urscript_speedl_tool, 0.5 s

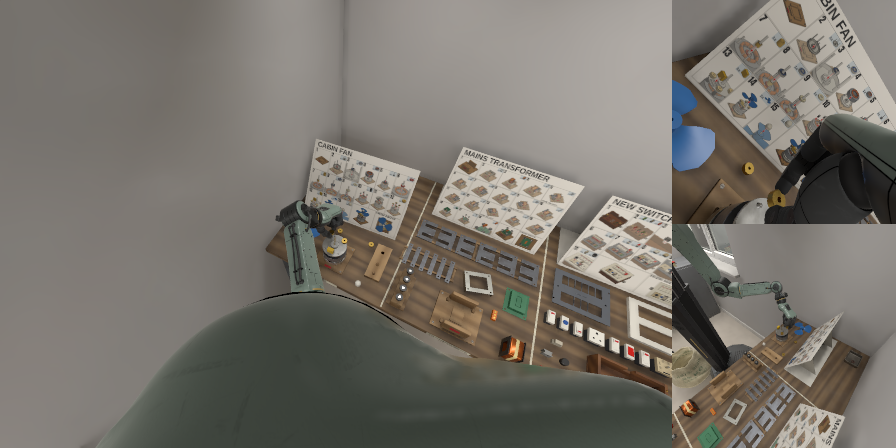R -17 872 529, 25 96 -13, 46 0 89, 6, tips 20 39 149, 21 74 151, 8 54 76, -14 51 67. Base. Head -17 57. Camera 1001, 0 84 54, 100 0 0

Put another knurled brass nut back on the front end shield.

speedl(in_tool([0.004, 0.001, 0.009, 0.00, 0.00, 0.00]), a=5)
rq_move(255)
set_thumb([0.000, -0.011, 0.004])
set_index([-0.002, 0.014, 0.003])
set_middle([0.000, 0.000, 0.003])
set_ring([0.000, -0.001, 0.004])
set_base([0.000, 0.000, 0.000])
set_head([0.00, 0.00])
